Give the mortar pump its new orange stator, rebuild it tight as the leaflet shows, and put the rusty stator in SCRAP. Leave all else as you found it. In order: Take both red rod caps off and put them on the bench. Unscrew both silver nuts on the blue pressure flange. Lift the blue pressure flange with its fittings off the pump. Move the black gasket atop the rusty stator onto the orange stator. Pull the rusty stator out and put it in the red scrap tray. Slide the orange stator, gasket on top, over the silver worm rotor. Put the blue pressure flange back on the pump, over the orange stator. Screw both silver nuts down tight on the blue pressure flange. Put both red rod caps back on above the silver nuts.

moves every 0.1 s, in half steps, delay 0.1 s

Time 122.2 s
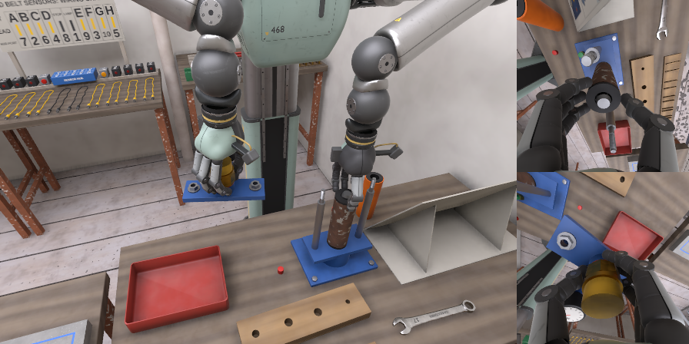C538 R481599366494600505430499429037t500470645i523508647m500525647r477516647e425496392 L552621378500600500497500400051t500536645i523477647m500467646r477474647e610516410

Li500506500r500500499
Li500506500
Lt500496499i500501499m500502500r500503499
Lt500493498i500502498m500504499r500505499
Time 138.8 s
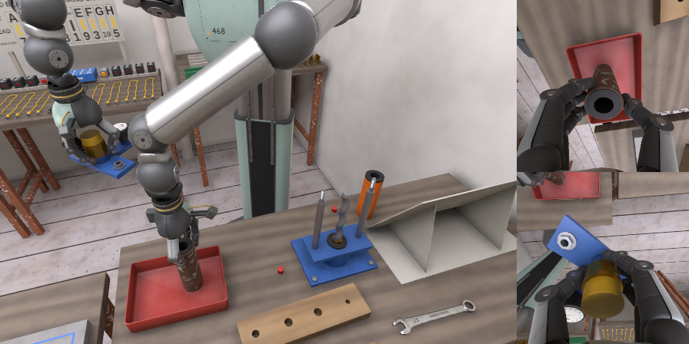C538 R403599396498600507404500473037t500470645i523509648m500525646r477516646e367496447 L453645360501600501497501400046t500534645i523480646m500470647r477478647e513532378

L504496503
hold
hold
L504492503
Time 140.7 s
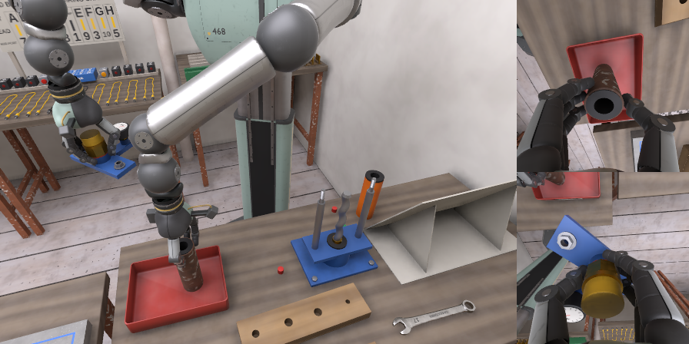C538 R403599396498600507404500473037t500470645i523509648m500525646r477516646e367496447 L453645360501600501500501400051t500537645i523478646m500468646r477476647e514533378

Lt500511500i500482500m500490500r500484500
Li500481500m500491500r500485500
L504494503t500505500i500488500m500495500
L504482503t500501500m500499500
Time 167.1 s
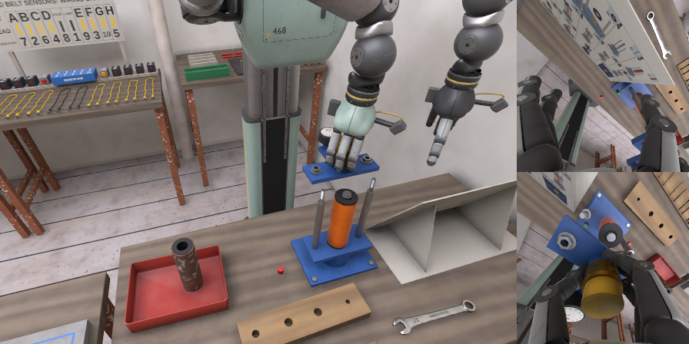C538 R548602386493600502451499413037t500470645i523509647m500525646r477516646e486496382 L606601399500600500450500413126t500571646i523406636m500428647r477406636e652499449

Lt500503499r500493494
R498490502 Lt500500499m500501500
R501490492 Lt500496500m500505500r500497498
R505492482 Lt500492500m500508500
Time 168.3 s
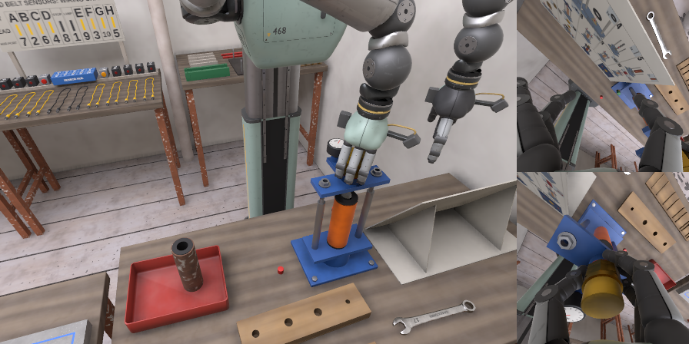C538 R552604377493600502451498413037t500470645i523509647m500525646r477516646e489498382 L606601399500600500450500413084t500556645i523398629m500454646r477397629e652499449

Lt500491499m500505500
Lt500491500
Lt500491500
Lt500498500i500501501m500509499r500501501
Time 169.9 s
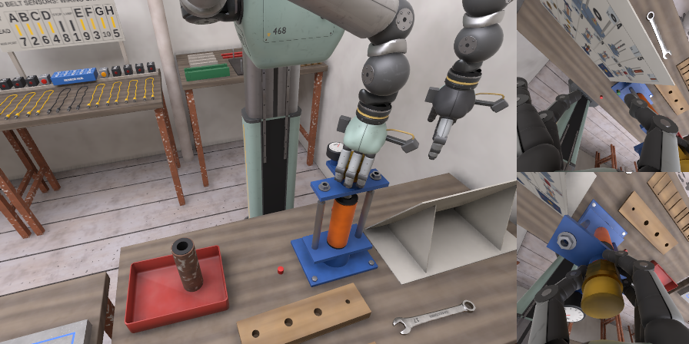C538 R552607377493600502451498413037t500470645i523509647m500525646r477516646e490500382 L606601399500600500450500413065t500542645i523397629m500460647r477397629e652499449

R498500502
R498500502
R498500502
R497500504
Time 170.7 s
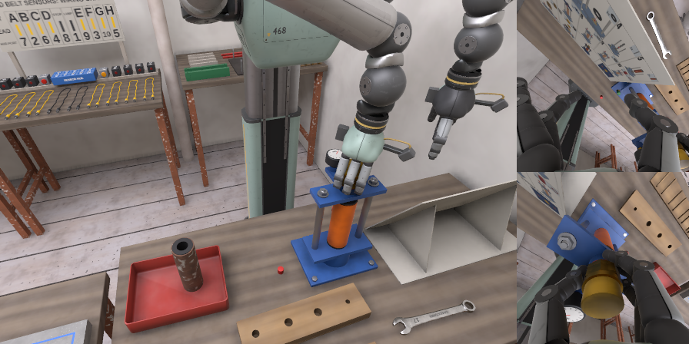C538 R552612377493600502451498413037t500470645i523509647m500525646r477516646e491503381 L606601399500600500450500413065t500542645i523397629m500460647r477397629e652499449

R496498501
R497496504i500488494m500489497r500489496
R497496504
R497494504
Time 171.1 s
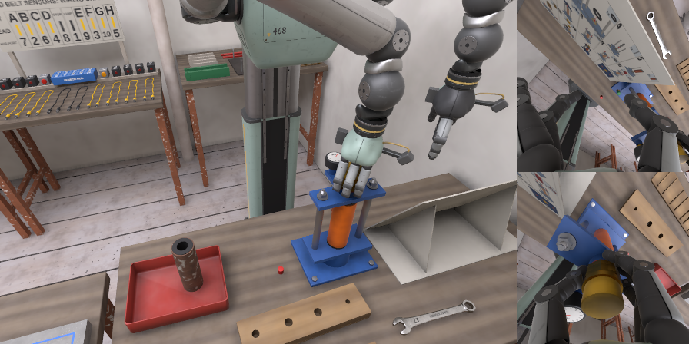C538 R552614377493600501451498413038t500470645i523508647m500525646r477516647e491504381 L606601399500600500450500413065t500542645i523397629m500460647r477397629e652499449

hold
R498490502
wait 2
R497492504t500519494i500491496m500490498r500490496
R497502504500500498500t500508498i500496498m500496499r500496498
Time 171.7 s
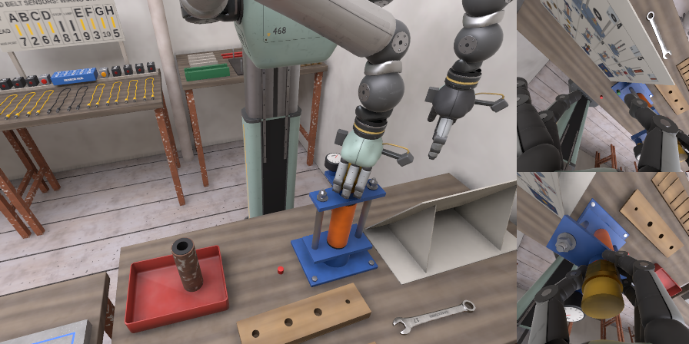C538 R552615377493600501450498413038t500470645i523508647m500525646r477516647e492505381 L606601399500600500450500413065t500542645i523397629m500460647r477397629e652499449

Rt500499500i500501500m500501500r500501500
R496500501500500500500
Rt500499500r500501500
Ri500501500m500501500r500501500
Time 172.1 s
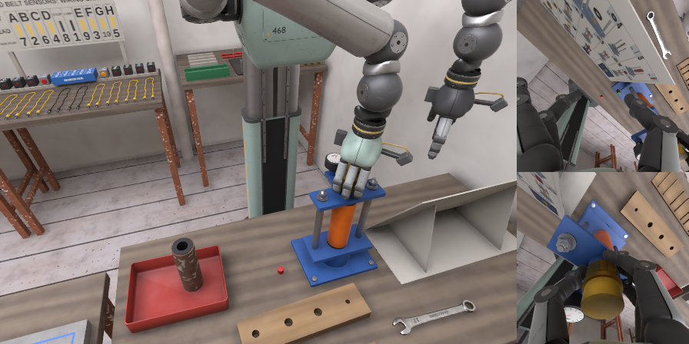C538 R552615377494600501450498413041t500468645i523510647m500527646r477518647e491505380 L606601399500600500450500413065t500542645i523397629m500460647r477397629e652499449

Rt500498500i500503500m500502500r500502500
Rt500494500i500508500m500506500r500507500
Rt500489500i500512499m500509500r500514499
Rt500488500i500520499m500511500r500518499
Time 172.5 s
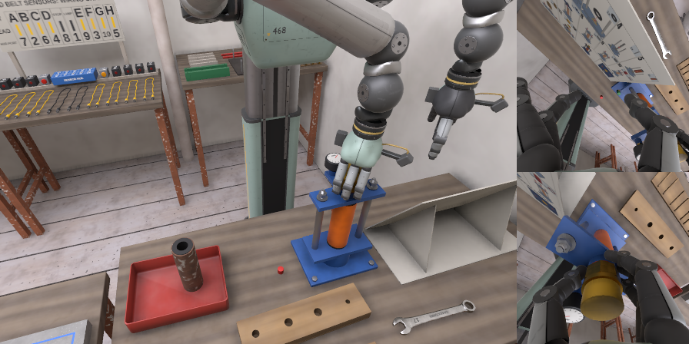C538 R552615377494600501450498413045t500466645i523512647m500529646r477520647e491505380 L606601399500600500450500413065t500542645i523397629m500460647r477397629e652499449

Rt500488500i500522500m500512500r500517500
R497496504t500492500i500520500
R497484504t500497500m500504500
R498468502500502500500i500506500r500502500
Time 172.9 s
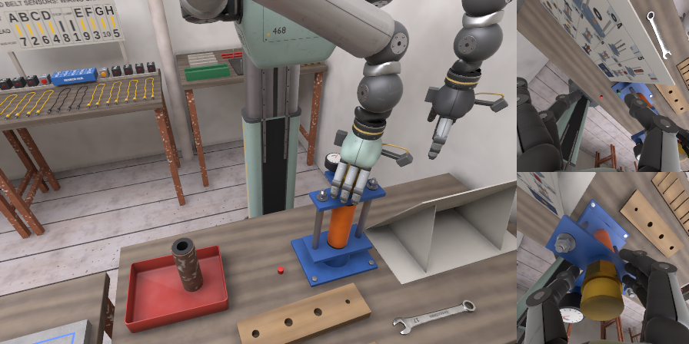C538 R552615377494600501450498413070t500454645i523535646m500542646r477539647e491505380 L606601399500600500450500413065t500542645i523397629m500460647r477397629e652499449

R494440501500506500500t500502500m500499500
R488416500500516500500m500498500
R478418497500538500500t500503500
R471432494500554500500t500503500
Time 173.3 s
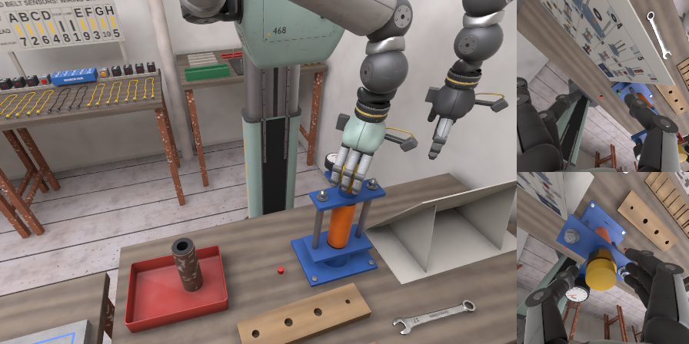C538 R551603377494600501445498416070t500454645i523541646m500542646r477541647e488498382 L606601399500600500450500413065t500542645i523397629m500460647r477397629e652499449

R473454494502550500500
R478472497502536500500
R488486498500520500500
hold
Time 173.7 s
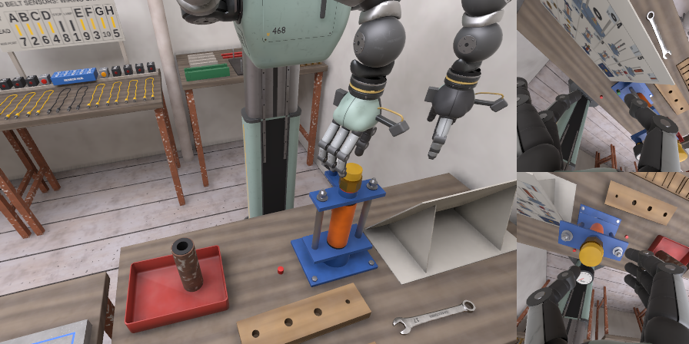C538 R545592376495600504419499441067t500456645i523541646m500541646r477541647e479495381 L606601399500600500450500413065t500542645i523397629m500460647r477397629e652499449

hold
hold
Ri500501500
Rt500496501i500510501m500505501r500509501
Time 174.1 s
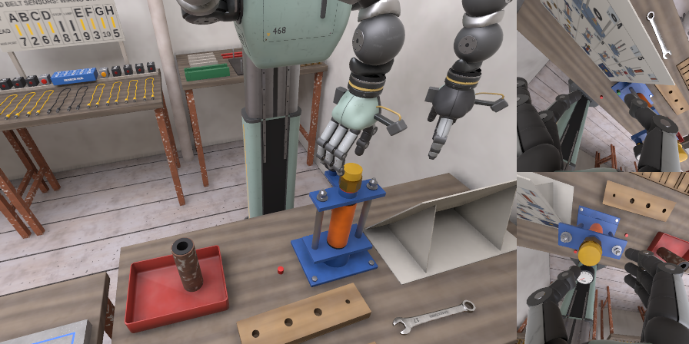C538 R546592376495600504418498442067t500457645i523541646m500541646r477541647e479495381 L606601399500600500450500413065t500542645i523397629m500460647r477397629e652499449

Rt500489503i500529500m500515503r500526500
Rt500475502i500544494m500526502r500542495
Rt500472499i500548484m500527499r500545487
Ri500528488m500519497r500532487
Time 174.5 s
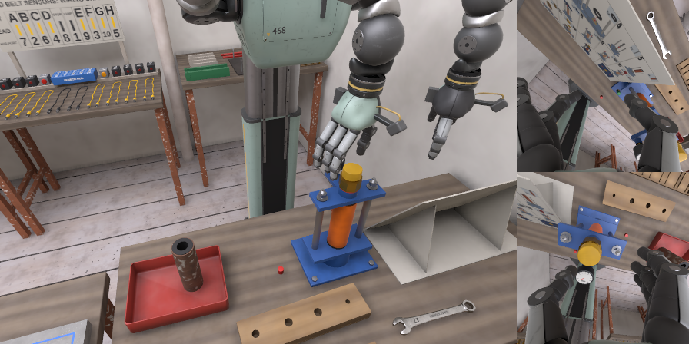C538 R546592375495600504419498442101t500441648i523575645m500560649r477573646e479495381 L606601399500600500450500413065t500542645i523397629m500460647r477397629e652499449

Ri500515491r500519489
Rt500494498i500509493r500512491
Ri500507494
R496498499500504500500t500500499i500505496m500498500 L494498501
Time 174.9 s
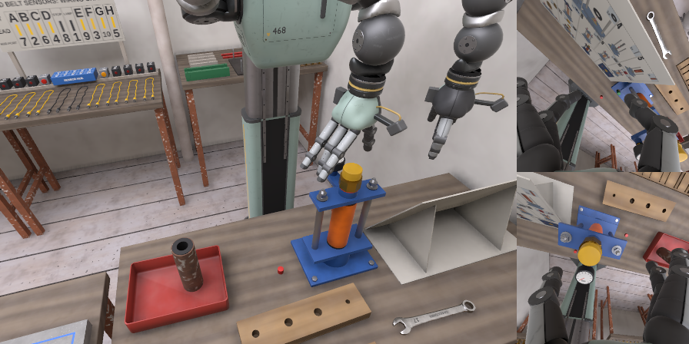C538 R546592376495600504419498442126t500426645i523599632m500574647r477600632e479495381 L606601399500600500450500413065t500542645i523397629m500460647r477397629e652499449

R488498488500514498500t500505500m500494500 L482498497498500502500
R478498472499526494500t500509500m500491500 L465500491495500503500
R466500455498542490500t500510500m500490500 L442502481491500503500
R458502445498556488500t500510500m500490500 L423502476489500504500
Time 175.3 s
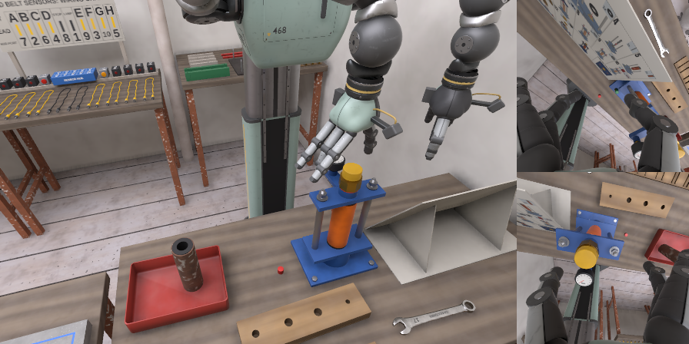C538 R544592372497600504413500451120t500430645i523603629m500568647r477602629e475496381 L603601398499600498451498413065t500542645i523397629m500460647r477397629e651499448

R456510455498564486500t500508500m500490500 L409504470489500506500
R463520480496566485500t500507500m500489500e428530491 L405506470487500508500e459502447
R469534516496566485500t500506500m500489500e436534495 L405510470487500508500
R475548545496566485500t500506500m500489500e444546494 L413516475487500508500
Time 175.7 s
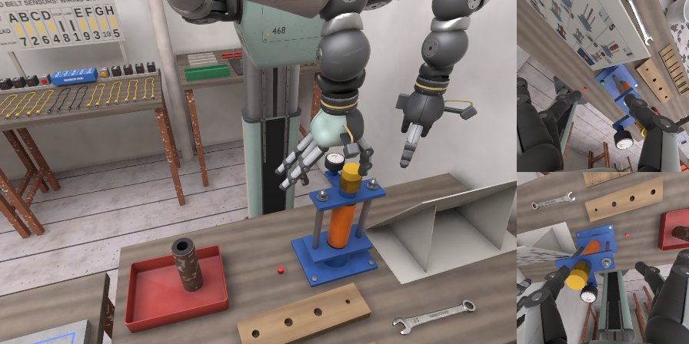C538 R536595363509600500401509494097t500440646i523603629m500555647r477603629e460501378 L585602392495599490451489414065t500542645i523397629m500460647r477397629e644500438

R481560560496566485500t500507500m500489500e455552493 L432536482489500506500
R485566558498560488500t500508499m500495500e475550492 L459550488491500505500
R490564541499540492500t500508499m500495500 L482548495
R497554520499520496500t500509500 L496536499
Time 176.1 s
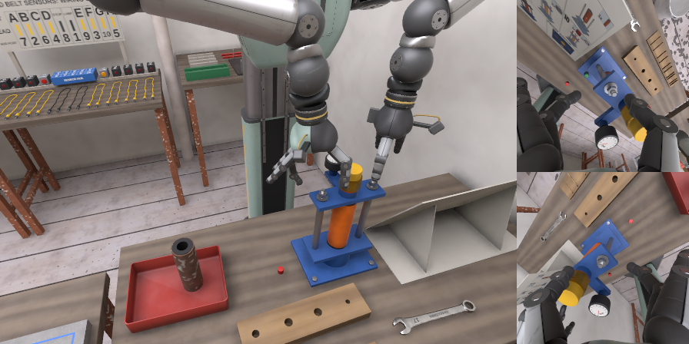C538 R531607374517598492411519540078t500447645i523603629m500543647r477603629e450511377 L570610387490598483451480415065t500542645i523397629m500460647r477397629e636504427

R499540508t500502500m500499500 L502526502
R499530506t500504500i500499501m500489499r500499501 L501520504
Rt500498500i500500499m500499500r500500499 L499510504
R498502502t500502500
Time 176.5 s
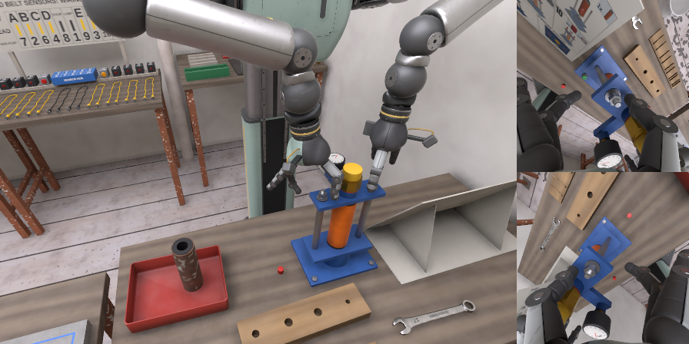C538 R531617376518598490415521548069t500453645i523602629m500540647r477603629e450518376 L569616386490598482452480415065t500542645i523397629m500460647r477397629e635509425

Rt500504500i500501499r500501499
hold
Ri500503497m500494500r500503497
Rt500510499i500499500m500482497r500499500
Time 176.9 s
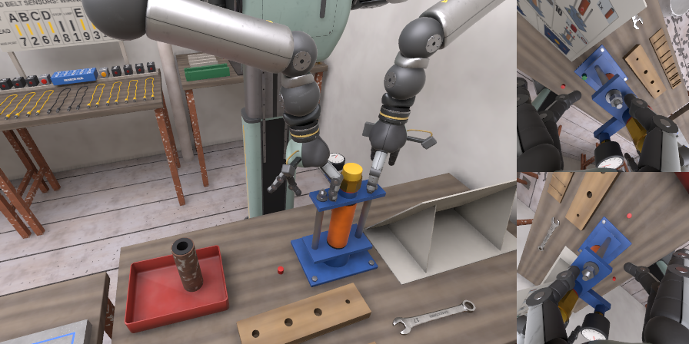C538 R531618376518598489415521548066t500456645i523600631m500540647r477600631e450518376 L569617386490598482451479415065t500542645i523397629m500460647r477397629e635509425

R502498502t500501500i500503497m500501500r500503497 L502498502
Rr500503498 L502498500
R502500502t500497500i500504496m500511501r500502498
Ri500504496r500504496 L500500502
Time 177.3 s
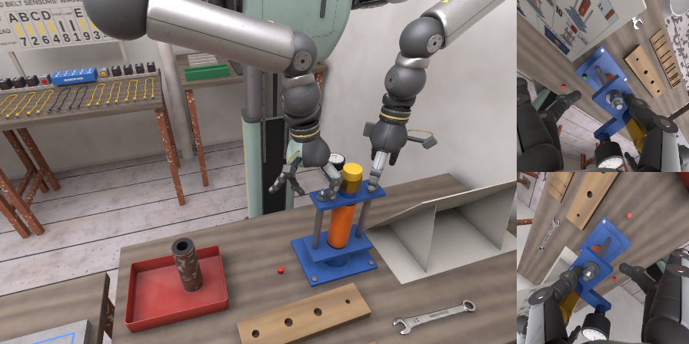C538 R531618376518598489415521548061t500459645i523599632m500537647r477600632e451518376 L570617386490598482451479415065t500542645i523397629m500460647r477397629e636509426

R500498502
Ri500504496r500503498
R492500497 L493500509
R480504485 L483502522
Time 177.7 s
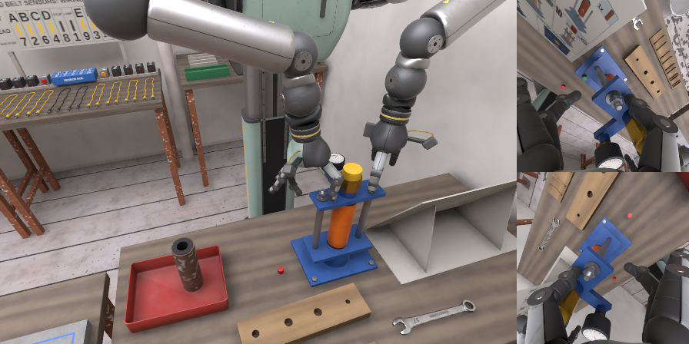C538 R531618376518598489415521548065t500458645i523598633m500540647r477603629e451518376 L570617386490598482451479415065t500542645i523397629m500460647r477397629e636509426

R468506485 L481504534
R460506494i500504496 L490506539
R471504508 L502504531
R490502515 L512502516
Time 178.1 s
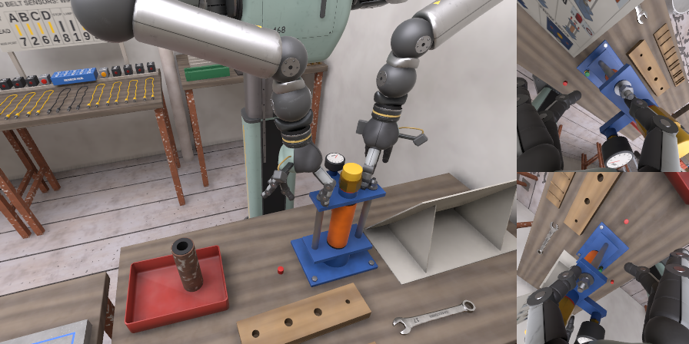C538 R525619373518598489415521548065t500457645i523598633m500540647r477603629e444519377 L567618392490598482452479415065t500543645i523397629m500460647r477397629e635510425

R496500514 L513500508
R489496508t500502500i500504496 L510498516
R480494511 L511496524
R478492523t500502500 L521492523
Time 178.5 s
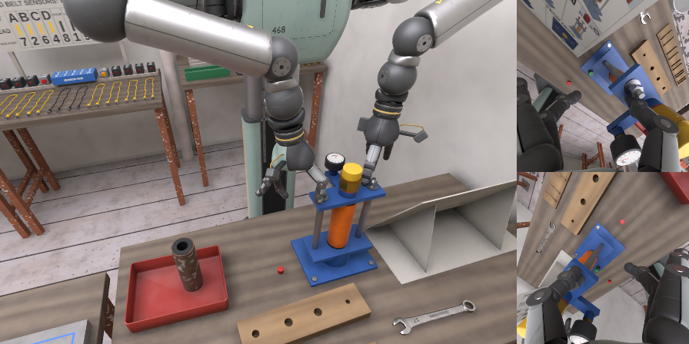C538 R522619375518598489415521548066t500457645i523598633m500540647r477603629e440519378 L569618396490598482451479415066t500543645i523397629m500460647r477397629e638510428

R492494539t500501500 L535494509
R518498555i500504496e529496492 L551498485e530498531
R538504544e551498485 L543504466e514502516
R546506515e553502486 L519506456e497504495
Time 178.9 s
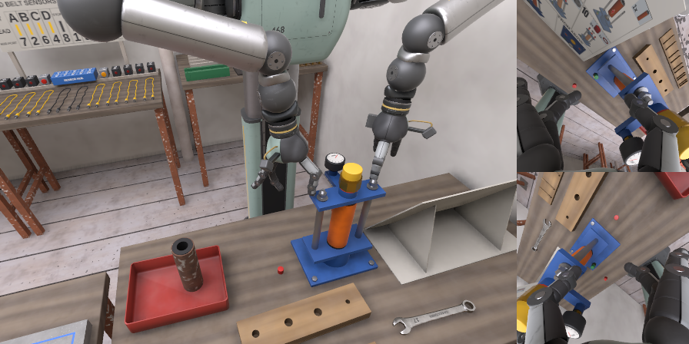C538 R521618383519598489415521548065t500458645i523598633m500540647r477603629e442519378 L576617396490598482451479415065t500542645i523397629m500460647r477397629e643510433

R537506495 L495506465
R512502486 L482502485
R496500487t500499500i500504496 L480500499
R497494491 L484494502t500501500
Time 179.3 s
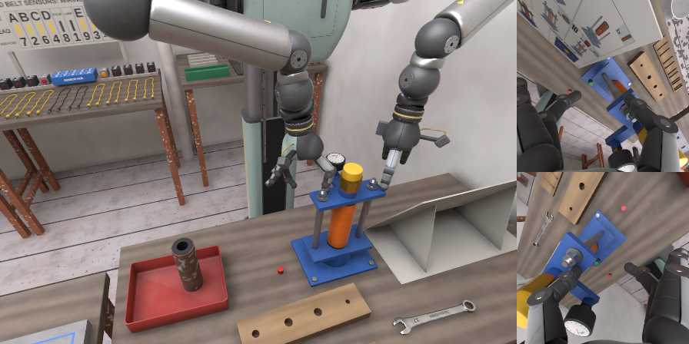C538 R529619383519598489415521548064t500459645i523597634m500540647r477603629e450519376 L578618389489598482452479415064t500541645i523397629m500460647r477397629e642510431

R500490486 L482492501
R500494470 L472494500
R489498464t500500501 L464498511
R470498469i500504497 L464498527
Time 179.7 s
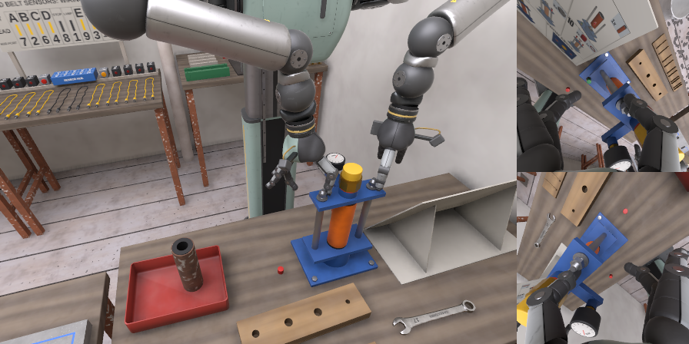C538 R530618380518598490414521547066t500457645i523597634m500540647r477603629e449518376 L574617388490598482452479415065t500542645i523397629m500460647r477397629e639510429

R453498491 L477496547
R444496520t500504500 L503496559t500493500
R467496544t500505500i500504496 L536498546t500489500
R508496556 L562498505t500488500e537498538
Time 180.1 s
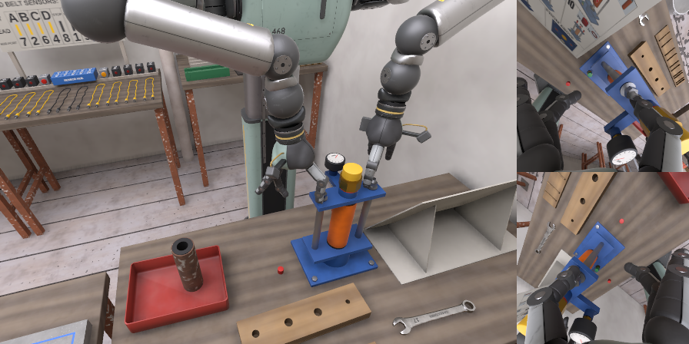C538 R520618378519598490415521548066t500457645i523599632m500540647r477603629e440519378 L570617396490598483451480415071t500548645i523397629m500460647r477397629e641510430

R541498538t500501500i500504497 L549500469t500491500
R551500499i500502498 L509502453t500498500
R535502469i500504496e531496493 L471502461t500501500
R510502461i500502498e512498498 L454500481t500503500
